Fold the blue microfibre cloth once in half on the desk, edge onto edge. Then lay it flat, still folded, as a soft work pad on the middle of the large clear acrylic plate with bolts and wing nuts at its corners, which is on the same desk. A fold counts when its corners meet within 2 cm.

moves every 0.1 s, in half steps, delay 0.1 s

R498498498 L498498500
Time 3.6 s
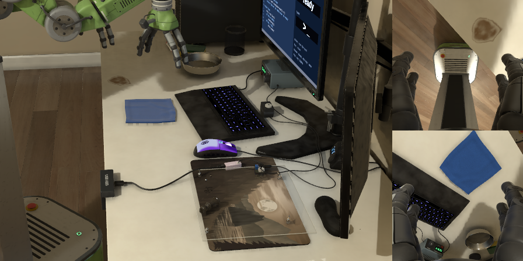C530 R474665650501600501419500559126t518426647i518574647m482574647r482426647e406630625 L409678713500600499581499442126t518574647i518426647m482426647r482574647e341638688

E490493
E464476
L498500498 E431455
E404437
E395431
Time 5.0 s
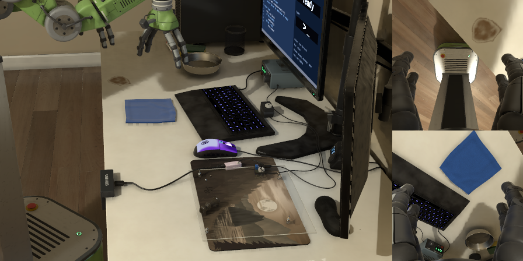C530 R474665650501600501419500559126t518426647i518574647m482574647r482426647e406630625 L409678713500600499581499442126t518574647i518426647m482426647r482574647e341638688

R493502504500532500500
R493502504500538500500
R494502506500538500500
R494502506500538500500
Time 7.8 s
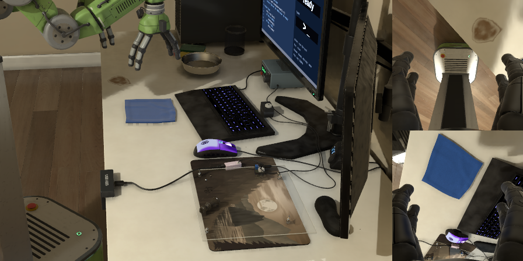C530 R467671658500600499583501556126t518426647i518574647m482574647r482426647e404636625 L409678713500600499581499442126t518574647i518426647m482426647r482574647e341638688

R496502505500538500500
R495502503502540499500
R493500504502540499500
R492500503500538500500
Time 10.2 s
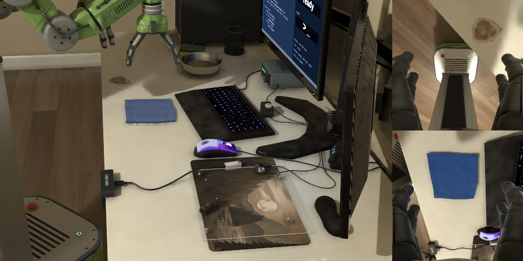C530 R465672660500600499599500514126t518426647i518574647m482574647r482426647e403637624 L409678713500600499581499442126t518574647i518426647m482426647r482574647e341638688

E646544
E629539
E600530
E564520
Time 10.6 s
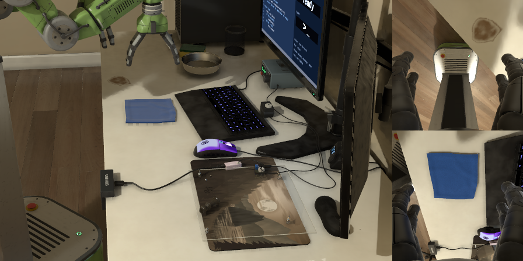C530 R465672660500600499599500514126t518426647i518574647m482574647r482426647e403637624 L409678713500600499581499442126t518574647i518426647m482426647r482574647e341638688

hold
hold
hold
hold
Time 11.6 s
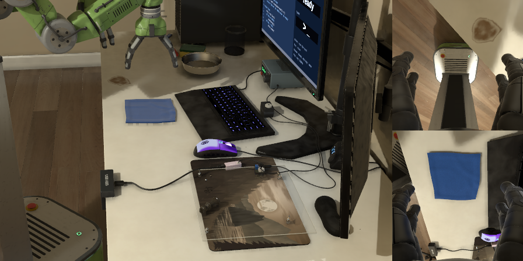C530 R463676659500600499599500514122t518431647i518569647m482569647r482431647e400640622 L409678713500600499581499442126t518574647i518426647m482426647r482574647e341638688

R475542488t500508499i500490499m500490499r500510499
R473544489500502500500t500506500i500489500m500489500r500511500
R475542490t500505500i500489500m500489500r500511500
R475542490t500506500i500488500m500488500r500512500
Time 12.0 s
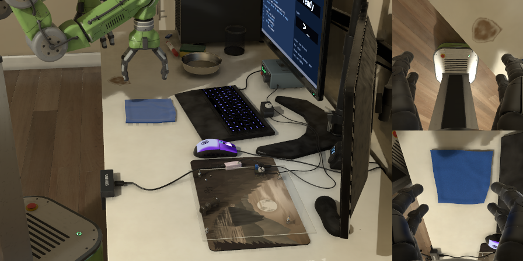C530 R458685656500600499599500513096t518443647i518555647m482555647r482445647e394644619 L409678713500600499581499442126t518574647i518426647m482426647r482574647e342638689

R475542490t500507500i500489500m500489500r500511500
R475542490t500508500i500489500m500489500r500511500
R475542490t500508500i500488500m500488500r500512500
R476542489t500509500i500488500m500488500r500512500
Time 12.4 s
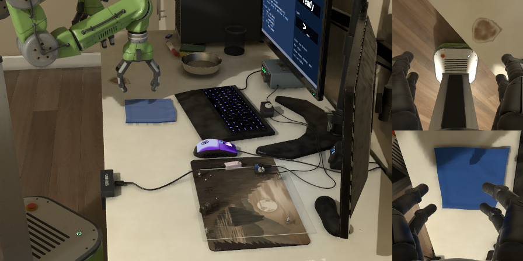C530 R453694655500600499599501513074t518451647i518541647m482541647r482459647e388646615 L409678713500600499581499442126t518574647i518426647m482426647r482574647e342638689

R477544487t500509500i500488500m500488500r500512500
R477540487t500509500i500488500m500488500r500512500
R484524492t500512500i500494500m500494500r500506500
Rt500512500i500495500m500495500r500505500
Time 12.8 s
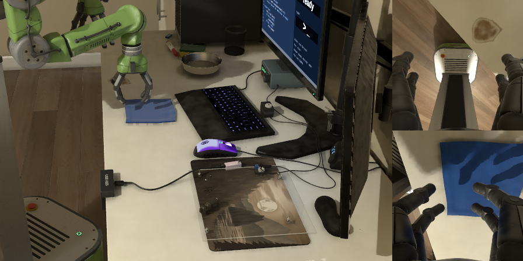C530 R449703652500600499599501513048t518463647i518527647m482527647r482473647e384646612 L409678713500600499581499442126t518574647i518426647m482426647r482574647e342638689

R498500499i500499500m500499500r500501500
Rt500505498i500488497m500488497r500512497
Rt500502500i500499500m500499500r500501500
Rt500504500i500495499m500495499r500505499
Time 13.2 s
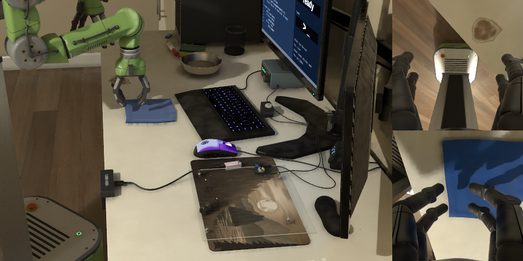C530 R449703652500600499599500513030t518474646i518520646m482520646r482480646e384646612 L409678713500600499581499442126t518574647i518426647m482426647r482574647e342638689

R500504500t500500501i500505501m500505501r500495501
R501516503t500501501
R502522504
R502522501t500501500
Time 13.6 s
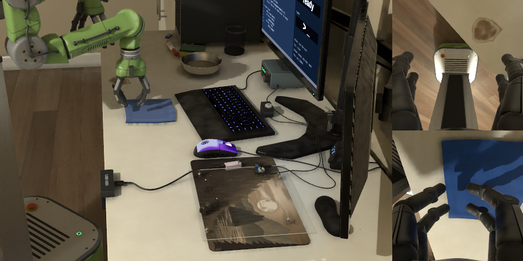C530 R449706653500600499599500513032t518475647i518523646m482523646r482477646e384647613 L409678713500600499581499442126t518574647i518426647m482426647r482574647e342638689

R500516500
R498510499
R498504499
R498502499
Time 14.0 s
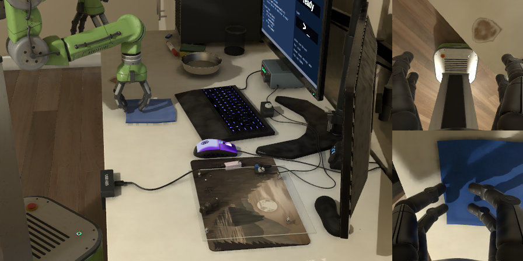C530 R449709653500600499599501513032t518476647i518524646m482524646r482476646e384647613 L409678713500600499581499442126t518574647i518426647m482426647r482574647e342638689

hold
hold
R498500499
R497502501
hold
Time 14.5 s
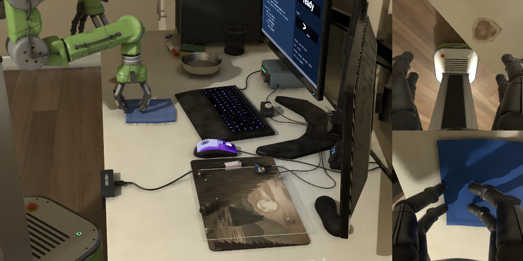C530 R449709653500600499599500513032t518476647i518524646m482524646r482476646e384647613 L409678713500600499581499442126t518574647i518426647m482426647r482574647e342638689

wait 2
R501500498
R501502498
R500502500
hold
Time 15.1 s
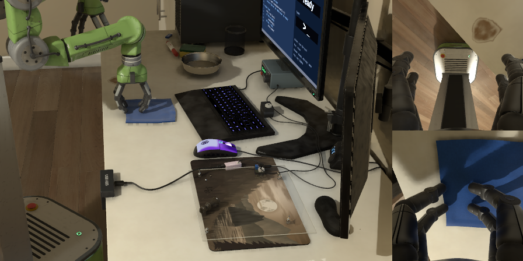C530 R450710653500600499599500513032t518476647i518524646m482524646r482476646e384647613 L409678713500600499581499442126t518574647i518426647m482426647r482574647e342638689

hold
hold
R498500499
R498502499
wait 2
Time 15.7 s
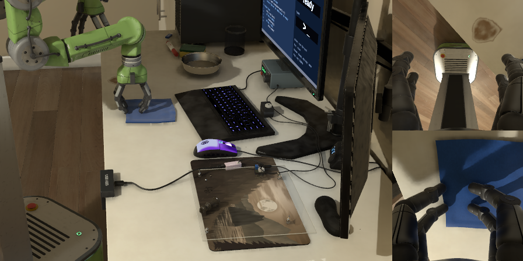C530 R450710653500600499599500513032t518476647i518524646m482524646r482476646e384647613 L409678713500600499581499442126t518574647i518426647m482426647r482574647e342638689

R498500499
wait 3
R498502499
hold
R498502499
hold
hold
Rt500505500i500495500m500495500r500505500
hold
Rt500505500
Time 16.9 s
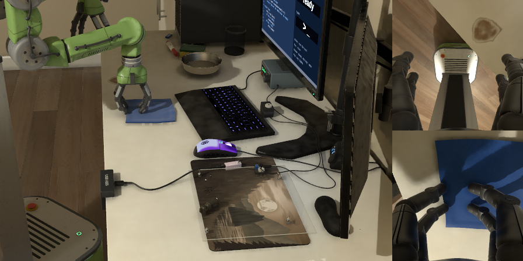C530 R450710653500600499599500513025t518480647i518521646m482521646r482479646e384647613 L409678713500600499581499442126t518574647i518426647m482426647r482574647e342638689

Rt500505500i500496500m500495500r500505500
Rt500505500i500496500r500505500
Rt500505500i500496500m500495500
Rt500505500i500496500m500495500r500505500
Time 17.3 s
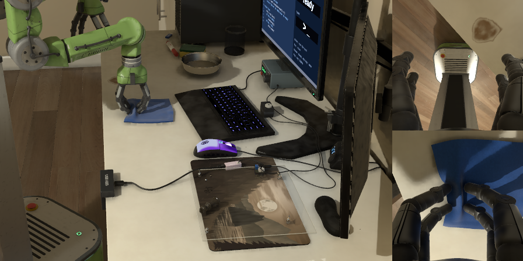C530 R450710653500600499599500513015t518486647i518516646m482516646r482484646e384647613 L409678713500600499581499442126t518574647i518426647m482426647r482574647e342638688

Rt500505500i500496500r500504500
Rt500505500i500496500m500495500r500504500
Rt500505500i500496500m500495500r500505500
Rt500505500i500496500m500495500r500505500
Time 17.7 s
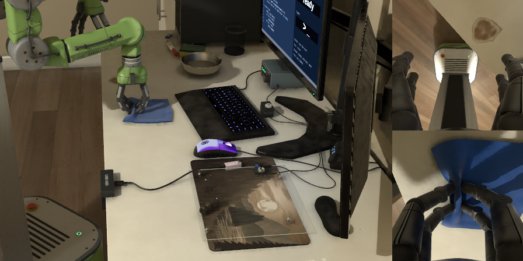C530 R450710653500600499599500513006t518491647i518513646m482513647r482487647e384647613 L409678713500600499581499442126t518574647i518426647m482426647r482574647e342638688

Rt500506500i500495501m500494500r500506500
Rt500507499i500495500m500493499r500507499
Rt500507499i500494500m500497499r500503499
Rt500506497i500494497m500493497r500508497
Rt500509496i500488495m500487495r500513495
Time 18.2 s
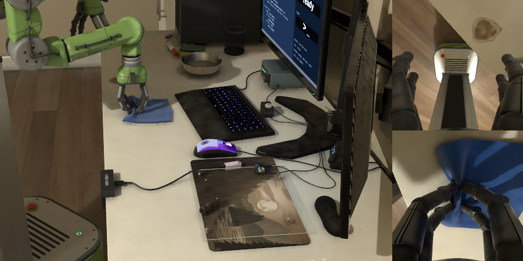C530 R450710653500600499599500513002t518494649i518512648m482512648r482488648e384647613 L409678713500600499581499442126t518574647i518426647m482426647r482574647e342638688

Rt500512494i500484493m500483493r500518493
R499500497
R499494497r500515494
R501488498
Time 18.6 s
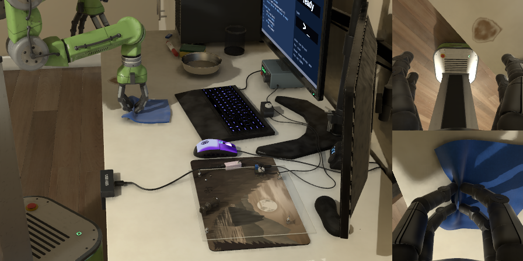C530 R450710653500600499599500513001t518494648i518511647m482509647r482491647e384647613 L409678713500600499581499442126t518574647i518426647m482426647r482574647e342638689

R504480501
R507476500499500502500
R512474501499500504500
R515474503499500509500
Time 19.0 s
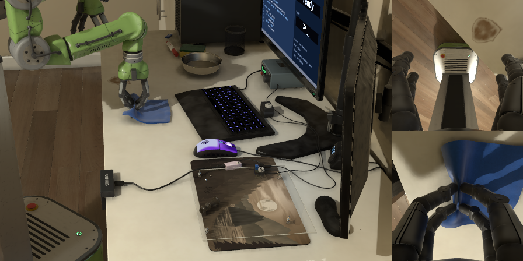C530 R451705653498600499599502514001t518494648i518511647m482509647r482491648e386647614 L409678713500600499581499442126t518574647i518426647m482426647r482574647e342638689

R519476503498500511500
R521480505498500511500
R521482505498500513500
R522484503498500513500
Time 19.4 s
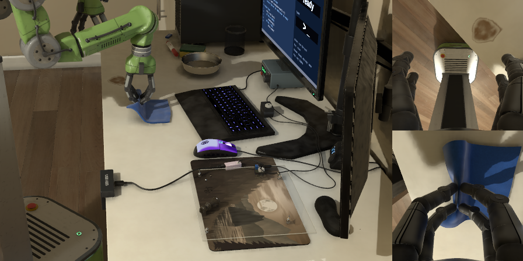C530 R455701654490599497599510513001t518494648i518511647m482509647r482490648e394648619 L409678713500600499581499442126t518574647i518426647m482426647r482574647e341638688

R527486504498500513500
R522490503498500511500
R512494501
hold
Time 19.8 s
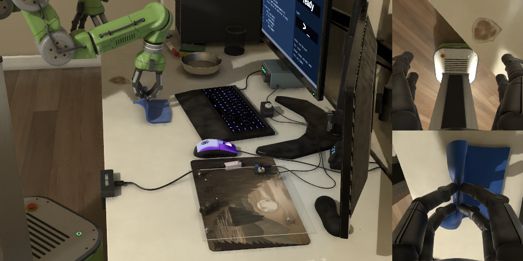C530 R460699654483598496598517513001t518494648i518511647m482508647r482490648e401647623 L409678713500600499581499442126t518574647i518426647m482426647r482574647e341638688

R498498499500500500500
hold
hold
R509502501498500506500
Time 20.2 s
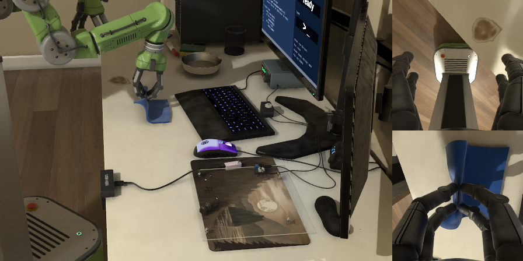C530 R460699654483598496598517513001t518494648i518511647m482508647r482490648e402647623 L409678713500600499581499442126t518574647i518426647m482426647r482574647e341638688

R522506503499500512500
R528508505498500513500
R527508504498500513500
R524510504498500513500
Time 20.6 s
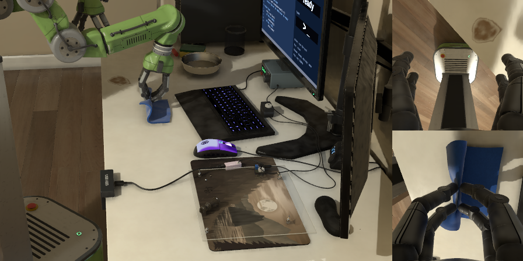C530 R465701655474596495596527513001t518494648i518511647m482508647r482490648e411646627 L409678713500600499581499442126t518574647i518426647m482426647r482574647e341638688

R521514502498500513500r500515493
R519516501498500513500e546484517
R517516500498500513500
R516516501498500513500
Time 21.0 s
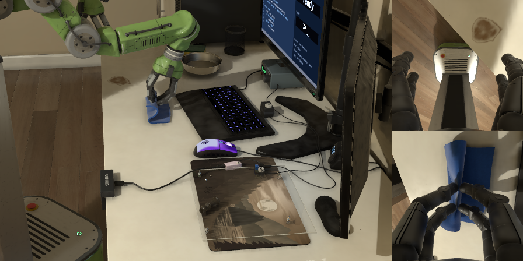C530 R469704655464593494592537512001t518494648i518511647m482508646r482490648e420643631 L409678713500600499581499442126t518574647i518426647m482426647r482574647e341637688

R512516503498500513500
R506508502
R500502500
hold
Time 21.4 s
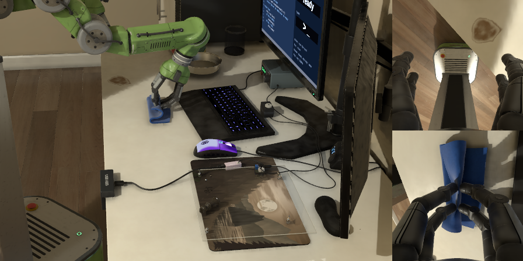C530 R471707656458591493590542512001t518494648i518511647m482508646r482490648e425642632 L409678713500600499581499442126t518574647i518426647m482426647r482574647e341638688

hold
R497496501500500500500r500514493
Rt500504497i500493497m500495497r500507496
R500494500t500489499i500507499m500510500r500492498
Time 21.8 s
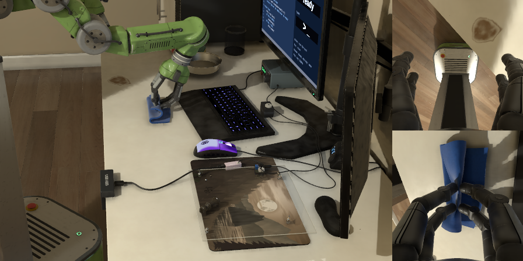C530 R471706656458591493590542512001t518493648i518511647m482508646r482490648e425642632 L409678713500600499581499442126t518574647i518426647m482426647r482574647e341638688

R501494498t500480499i500517500m500520501r500482499e504488501
R501494498t500478499i500520500m500521501r500481500
Rt500486499i500514500m500514500
R498496499t500495500i500506500r500495500
